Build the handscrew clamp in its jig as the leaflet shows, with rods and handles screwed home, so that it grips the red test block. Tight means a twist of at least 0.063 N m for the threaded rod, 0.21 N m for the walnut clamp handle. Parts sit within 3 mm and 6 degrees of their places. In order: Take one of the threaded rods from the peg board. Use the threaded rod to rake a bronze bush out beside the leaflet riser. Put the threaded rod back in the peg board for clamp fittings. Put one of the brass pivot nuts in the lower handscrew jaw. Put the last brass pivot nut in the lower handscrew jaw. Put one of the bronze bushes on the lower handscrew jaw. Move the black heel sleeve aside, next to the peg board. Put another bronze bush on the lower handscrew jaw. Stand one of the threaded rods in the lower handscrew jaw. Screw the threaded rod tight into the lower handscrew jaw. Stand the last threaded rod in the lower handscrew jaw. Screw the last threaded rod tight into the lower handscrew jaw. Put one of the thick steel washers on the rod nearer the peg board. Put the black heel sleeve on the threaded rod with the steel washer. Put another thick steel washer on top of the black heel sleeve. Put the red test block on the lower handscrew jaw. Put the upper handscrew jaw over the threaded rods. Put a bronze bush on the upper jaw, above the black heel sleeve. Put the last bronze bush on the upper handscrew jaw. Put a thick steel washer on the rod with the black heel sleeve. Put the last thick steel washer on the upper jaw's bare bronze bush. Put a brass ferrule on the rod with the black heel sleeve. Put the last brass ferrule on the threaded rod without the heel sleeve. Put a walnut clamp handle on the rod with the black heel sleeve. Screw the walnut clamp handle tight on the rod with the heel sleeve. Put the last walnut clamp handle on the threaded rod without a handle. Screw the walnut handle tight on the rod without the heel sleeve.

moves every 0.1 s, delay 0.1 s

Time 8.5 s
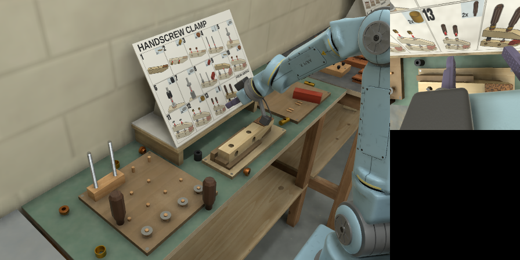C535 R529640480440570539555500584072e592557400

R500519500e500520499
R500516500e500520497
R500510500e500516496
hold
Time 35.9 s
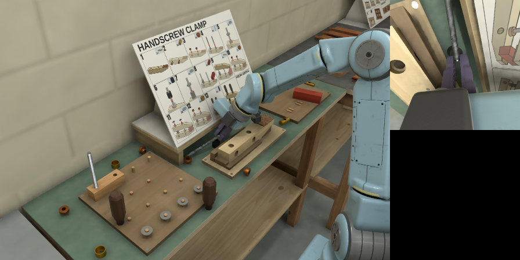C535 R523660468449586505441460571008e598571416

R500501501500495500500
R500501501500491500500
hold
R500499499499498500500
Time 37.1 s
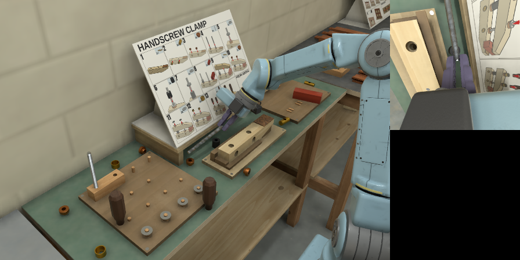C535 R525647467442580486433463564008e605572417

R502470487499513493500
R500477477498524487500
R499478471498529485500
R500478471498530484500
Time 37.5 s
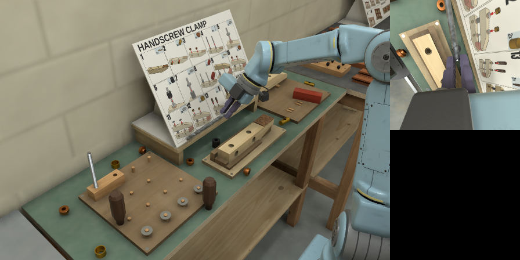C535 R526635460451587498447472580008e596565395

R500478470498531484500
R500478470498531484500
R499478471498530484500
R496479471498530483500
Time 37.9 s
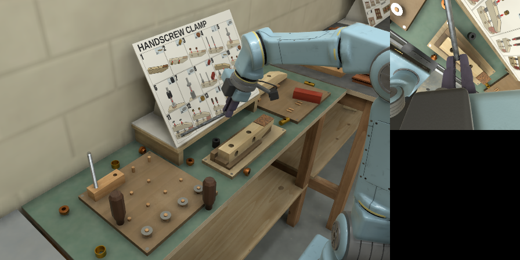C535 R526626448472595511479483596008e592563381

R492480472497531484500
R489481475496531485500
R484483477491531490500
R479486477487531496500
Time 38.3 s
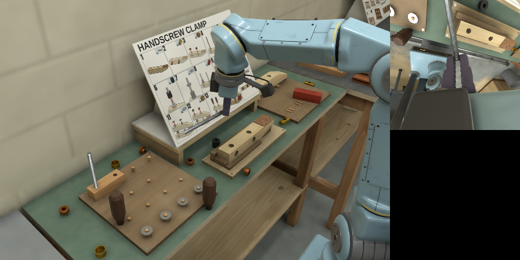C535 R523617436501599513522487597008e591564385

R475488479485531498500
R472489480484531499500
R469491482484531499500
R467491483484531499500e479513530
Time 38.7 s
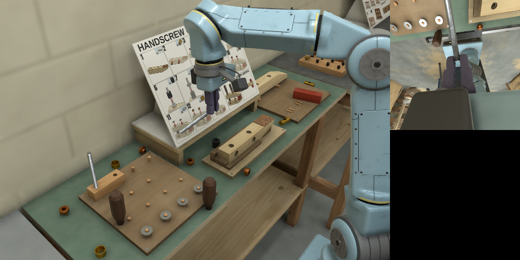C535 R512611427506599489565504576008e585567402

R466491484485531499500e480512524
R466490484485531500500
R466492485485531500500
R466494487485531500500
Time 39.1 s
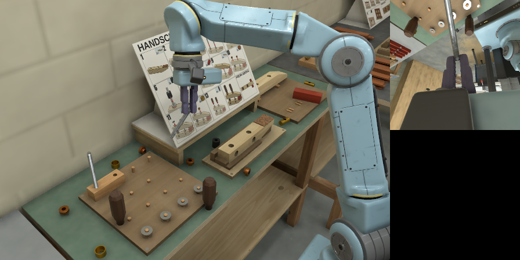C535 R496606418495593463594517529008e574573413

R466496488485532500500
R466499490485532500500
R466503494487532504500
R465506496490533508500
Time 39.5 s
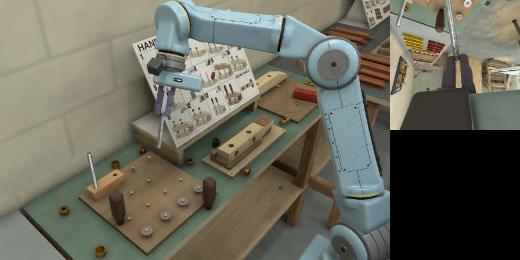C535 R483605414478585452597517485008e571574413

R467509499492533510500
R468513502493533511500e506490473
R469516506493534511500e503490468
R471517507494534511500e500492471
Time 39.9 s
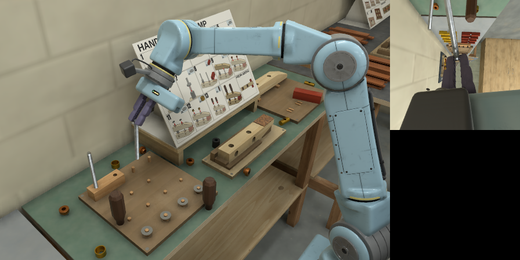C535 R468609413445573460576523439008e573571406

R472519510494533511500e496495476
R473519509494533511500e492498479
R481519508497525508500
R490519505499515505500
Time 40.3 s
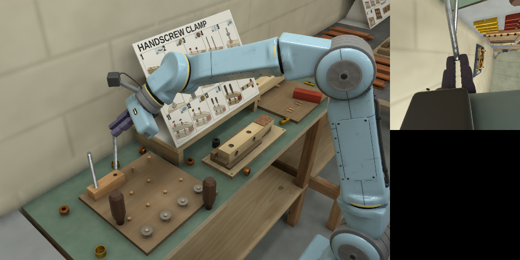C535 R454617416421559487533524409008e571569395

R496514504499507502500
hold
hold
R500500500501500500500
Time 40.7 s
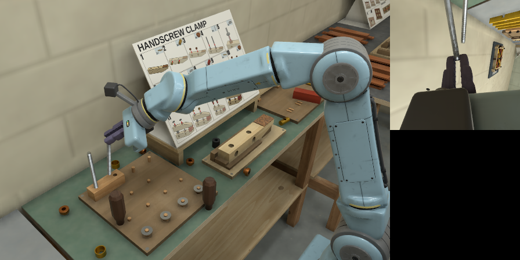C535 R452623417417556497519523405008e569569395

hold
hold
R500500500501501495500
R499500500502502490500
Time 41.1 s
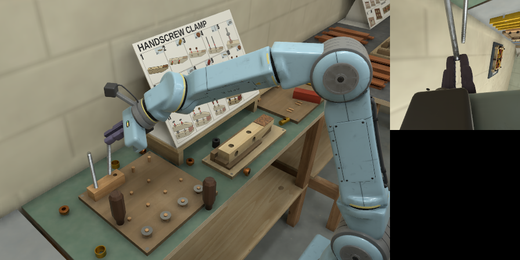C535 R452623417417556497519524405008e569569395

R499502500502502492500
R500504501
R501504499
R501503497
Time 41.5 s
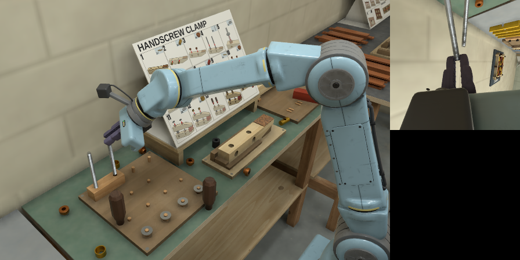C535 R451624417423564501519524405008e566570391

R501502497
R501502496
R500501501496500499500
R498499507492500497500
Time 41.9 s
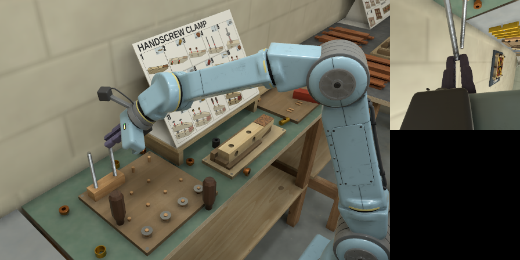C535 R452625416423564501519524405008e566569391

R496499512490500497500
R496499512490500497500
R496500513490500497500
R496501513490500497500
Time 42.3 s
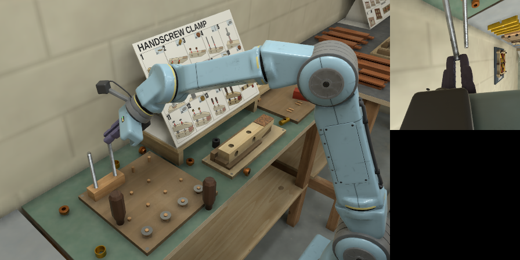C535 R450624421426567490520508402008e562572396

R497501508493500498500
hold
R500500500
hold
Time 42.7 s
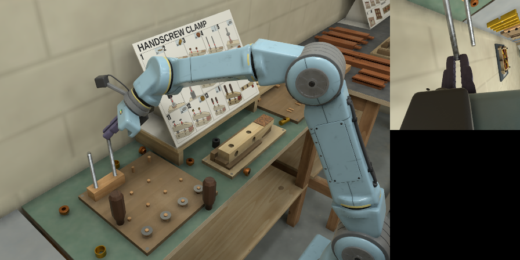C535 R449625423428568485520499402008e560573399

hold
hold
R500512501
R500521501
R500516501
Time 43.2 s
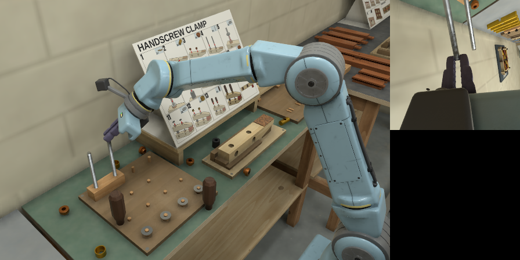C535 R449629424428568485520499402008e560574399

hold
hold
hold
R499501499500500500514
R499501499500500500506
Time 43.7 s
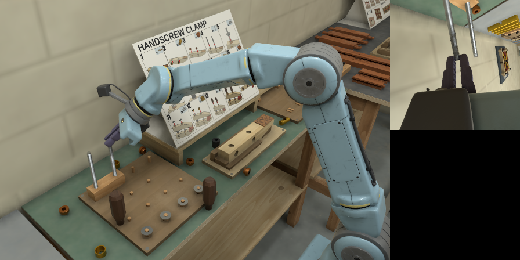C535 R449631424428568485520500402008e559574400

R500501500
hold
R500499501500500500510
R499500503
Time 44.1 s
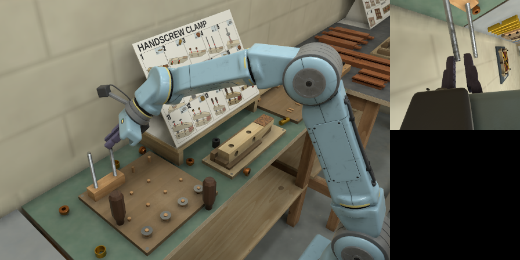C535 R449631424428568485520500402014e559574400

R502495504
R509486504
R520484507501499499505
R532490514501497496500
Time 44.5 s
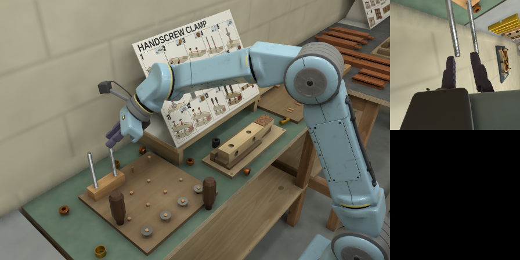C535 R452627425428568485520500402026e563572399

R540496519501496493500
R546499522502495492500
R548501524503494491500
R549503525503494491500
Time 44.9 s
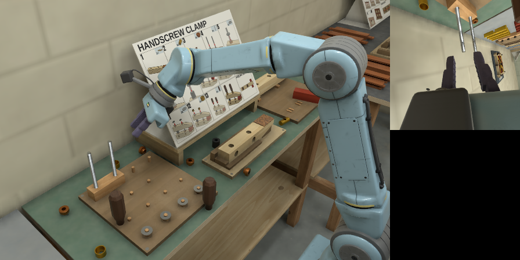C535 R468625432435574483525500403029e569570399

R547506526503494491500
R546508527503494492500
R545510528504494492500
R544512529505494492500
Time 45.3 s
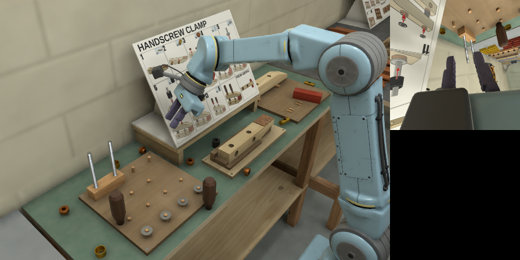C535 R489627444446582481534501406029e576568399

R543514529505494492500
R544515530504494492500
R544514530504494492500
R544515531505494492500
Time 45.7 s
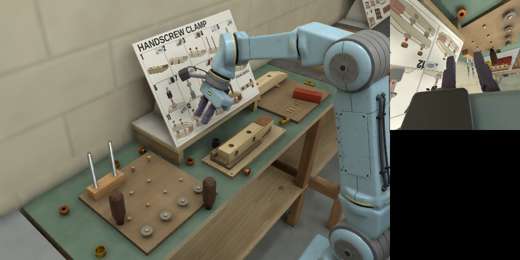C535 R511634458459590483544503410029e580568403

R543515531505494492500
R542515530505494492500
R543515530505494492500
R544514530505494492500
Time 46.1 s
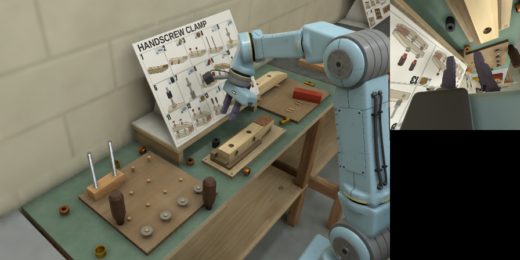C535 R528639470470594486552504414029e581569407

R543514530505495493500
R544514531505495493500
R544514531505494492500
R541514529505494492500
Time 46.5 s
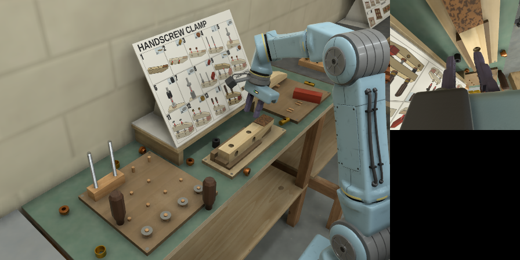C535 R550646484483598492560504420029e583572415

R540513528505495492500e507506516
R536513525505494492500
R532519522505495494500
R528530517504496495500
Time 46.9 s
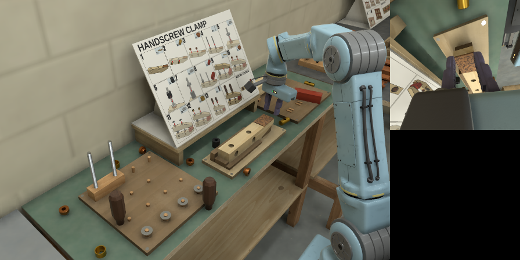C535 R567652496495600498568502426029e586575422

R522529511503498497500
R510515505502499499500
hold
hold
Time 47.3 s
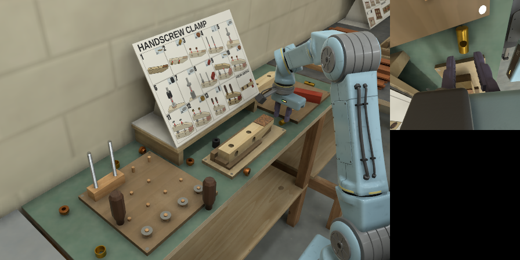C535 R575662500498600501570502428029e586576425

hold
hold
R502508499499503499500
R504516498498505499500
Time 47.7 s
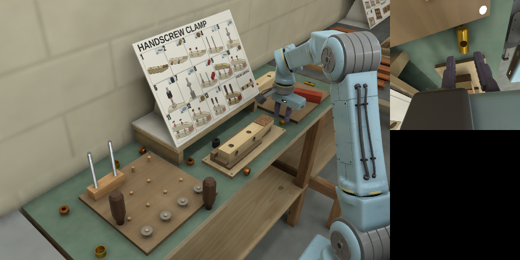C535 R575662500498600501569502428029e586576425

R503515499499503499500
R502508500
R501504499
hold
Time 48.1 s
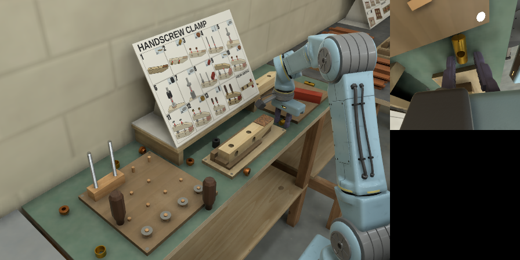C535 R576667499500600500567500426029e585578427

R501500499
R500500500500500500471
R500500500
hold
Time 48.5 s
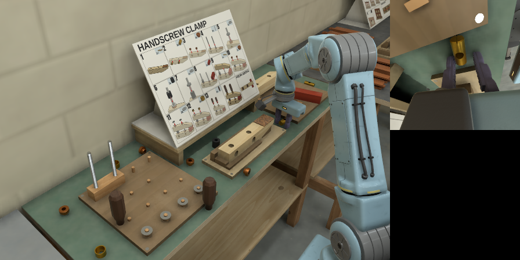C535 R576668499500600500567500426019e585578427

hold
hold
hold
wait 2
R500488496500497500500
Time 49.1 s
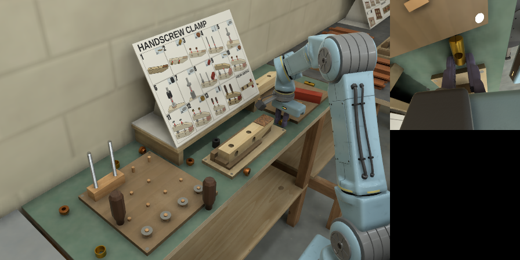C535 R576668499500600500567500426017e585577427

R501478488500493500500
R501480472500482500500
R499488457500472500500
R493492451500467500500
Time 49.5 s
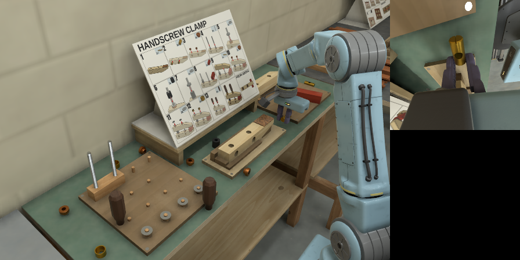C535 R576661493500600500576500436017e588573420

R486495452500466500500
R479497456499466499500
R476498460500467499500
R472499461500467500500
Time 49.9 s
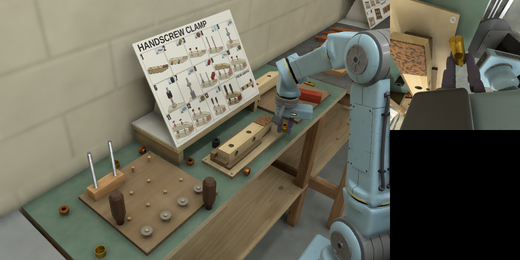C535 R569658470500600500599500488017e591566400

R470499461499467500500
R469499461500467500500
R469499459500466500500
R469499459500467500500
